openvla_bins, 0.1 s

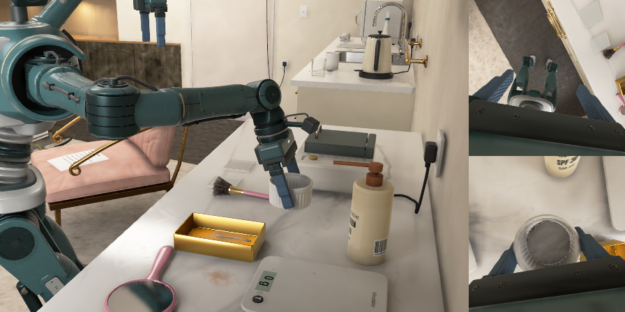R 119 75 1029, 32 92 22, -30 32 -90, 89. L -217 -312 1346, 0 94 33, 46 30 -83, 110. Camera 1410, 0 -94 -33

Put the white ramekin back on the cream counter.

135 130 131 128 128 128 184 128 128 128 128 128 128 255
